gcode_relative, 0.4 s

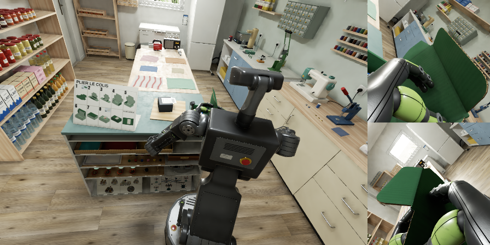R 438 89 1034, 29 96 -1, 96 -29 0, 96, tips 16 -10 122, 21 106 124, 3 106 125, -13 107 122, -28 104 102. L 468 103 1033, 26 -96 1, -96 -26 0, 51, tips 16 -5 127, 21 -71 126, 4 -71 126, -17 -142 101, -37 -122 87. Base. Camera -583 192 1701, 77 7 -63, 19 -97 12

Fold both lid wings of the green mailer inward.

T1 G91 G1 X13.9 Y3.9 Z1.1 A0.2 B-0.1 C-1.9 S91.4
T1 M100 (thumb) -1.2 -0.6 0.3
T1 M100 (index) 1.0 0.2 -0.1
T2 G91 G1 X-0.8 Y0.6 Z0.0 A0.0 B0.0 C0.0 S80.3
T2 M100 (thumb) -1.2 22.7 -8.8
